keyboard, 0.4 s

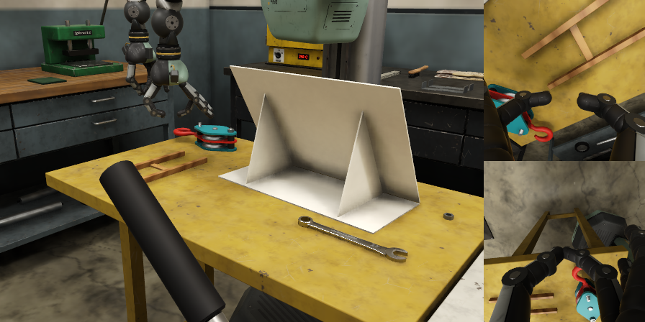R -309 260 1460, 0 100 0, 68 0 73, 0, tips 0 -8 144, 23 78 145, 0 3 146, -23 77 145. L -179 279 1176, 0 100 0, -98 0 -21, 28, tips 0 24 129, 23 -98 133, 0 -22 131, -23 -103 129. Base. Camera 1263, 0 32 95, 100 0 0

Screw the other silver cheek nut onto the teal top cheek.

L> a37 f2 s49 q15
